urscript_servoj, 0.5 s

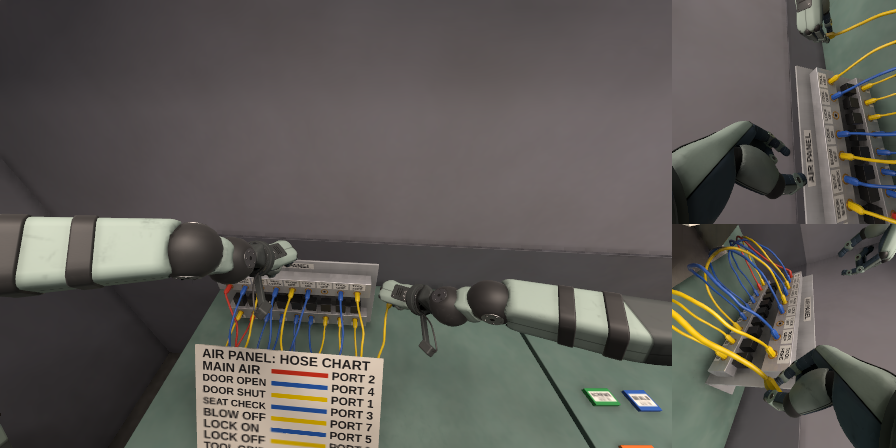R joints 117 43 53 119 22 18 -98, 526 -95 1082, 47 -8 -88, 38 92 12, 4, tips 14 26 105, 14 47 106, 6 38 53, -9 37 47. L joints 155 36 41 128 43 11 -55, 498 179 1205, 35 32 -88, -77 63 -8, 17, tips 12 -19 105, 13 -60 105, 5 -36 62, -8 -34 55. Torso joints 847. Base. Camera 142 9 1597, 81 9 -58, 11 -99 0
servoj([2.0424, 0.7493, 0.9337, 2.0694, 0.3835, 0.3137, -1.7107]) # right
rq_move(243) # right
set_thumb([0.014, 0.026, 0.105]) # right
set_index([0.014, 0.047, 0.106]) # right
set_middle([0.006, 0.038, 0.053]) # right
set_ring([-0.009, 0.037, 0.047]) # right
servoj([2.6979, 0.6348, 0.7099, 2.2367, 0.7503, 0.1938, -0.9518]) # left
rq_move(201) # left
set_thumb([0.012, -0.019, 0.105]) # left
set_index([0.013, -0.060, 0.105]) # left
set_middle([0.005, -0.036, 0.062]) # left
set_ring([-0.008, -0.034, 0.055]) # left
set_torso([0.847])
set_base([0.000, 0.000, 0.0000])

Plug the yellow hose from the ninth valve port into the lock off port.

servoj([2.0094, 0.6031, 0.9970, 1.9675, 0.3684, 0.2033, -1.7095]) # right
rq_move(255) # right
set_thumb([0.016, 0.038, 0.101]) # right
set_index([0.015, 0.036, 0.102]) # right
servoj([2.6975, 0.6348, 0.7098, 2.2375, 0.7501, 0.1947, -0.9515]) # left
rq_move(200) # left
set_thumb([0.012, -0.018, 0.105]) # left
set_middle([0.005, -0.036, 0.063]) # left
set_ring([-0.008, -0.034, 0.054]) # left
set_base([0.000, 0.000, 0.0001])
